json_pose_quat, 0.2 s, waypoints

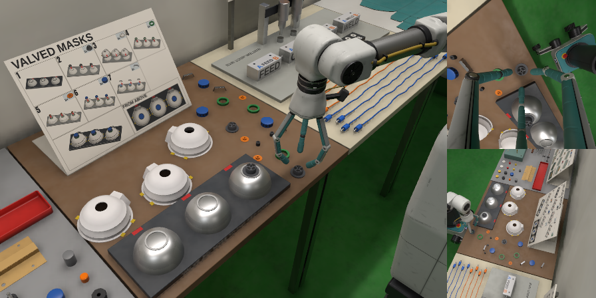R 383 -236 55, 0 0 -100, -49 87 0, 47, tips 0 -30 199, 26 15 199, -26 15 199. Base. Camera 11 396 719, 53 -53 -67, -71 -71 0
{"arm": {"position": [0.383, -0.236, 0.055], "rotation": [0.001, -0.255, 0.967, 0.000], "gripper": 0.047, "thumb": [0.000, -0.030, 0.199], "index": [0.026, 0.015, 0.199], "middle": [-0.026, 0.015, 0.199]}, "base": [0.000, 0.000, 0.000]}

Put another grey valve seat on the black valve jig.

{"arm": {"position": [0.382, -0.240, 0.043], "rotation": [0.001, -0.254, 0.967, -0.001], "index": [0.027, 0.015, 0.199], "middle": [-0.025, 0.015, 0.199]}}
